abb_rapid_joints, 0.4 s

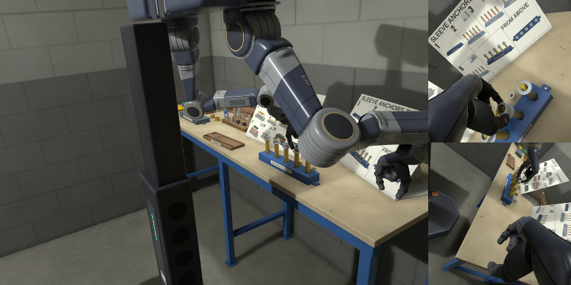R joints 84 50 -80 67 86 -90 -102, 375 -406 144, 0 0 -100, 14 99 0, 23, tips 16 20 124, 15 73 125, 7 43 74, -10 41 66, -21 39 60. L joints 44 23 -93 96 3 -63 34, 434 16 127, 0 1 -100, -93 36 0, 9, tips 15 -30 124, 16 -64 125, 7 -44 66, -10 -40 59, -21 -40 53. Torso joints 809. Base. Camera -358 -833 595, 42 83 -35, 87 -48 -8
T_ROB_R: MoveAbsJ [84.2,50.4,-79.8,67.3,85.9,-90.3,-102.3], vmax, fine, tool0;
T_ROB_R: g_MoveTo 23.3;
T_ROB_R: Set_thumb [15.5,19.9,124.1];
T_ROB_R: Set_index [15.1,73.0,125.3];
T_ROB_R: Set_middle [6.6,43.5,73.8];
T_ROB_R: Set_ring [-10.1,40.6,66.0];
T_ROB_R: Set_little [-21.4,38.9,59.7];
T_ROB_L: MoveAbsJ [43.7,23.3,-93.0,96.0,3.0,-63.2,34.3], vmax, fine, tool0;
T_ROB_L: g_MoveTo 8.7;
T_ROB_L: Set_thumb [15.0,-30.1,124.3];
T_ROB_L: Set_index [15.6,-63.9,125.3];
T_ROB_L: Set_middle [6.8,-43.7,66.3];
T_ROB_L: Set_ring [-9.7,-40.4,58.6];
T_ROB_L: Set_little [-20.8,-39.6,52.8];
Set_torso [808.8];
Set_base [0.0,0.0,0.0];

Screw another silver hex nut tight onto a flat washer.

T_ROB_R: MoveAbsJ [84.2,50.4,-79.8,67.2,85.9,-90.3,-102.4], vmax, fine, tool0;
T_ROB_R: g_MoveTo 23.1;
T_ROB_R: Set_thumb [15.6,19.9,124.1];
T_ROB_R: Set_index [15.4,72.9,125.3];
T_ROB_R: Set_middle [6.6,43.5,73.9];
T_ROB_R: Set_ring [-10.1,40.7,65.9];
T_ROB_R: Set_little [-21.3,38.9,59.7];
T_ROB_L: MoveAbsJ [43.0,45.1,-99.9,89.3,50.8,-46.6,-10.1], vmax, fine, tool0;
T_ROB_L: g_MoveTo 0.0;
T_ROB_L: Set_thumb [16.0,-41.5,121.4];
T_ROB_L: Set_index [17.1,-52.9,122.3];
T_ROB_L: Set_middle [6.8,-44.7,62.9];
T_ROB_L: Set_ring [-9.8,-41.3,57.2];
T_ROB_L: Set_little [-20.8,-40.6,51.8];
Set_base [-0.1,0.0,0.0];
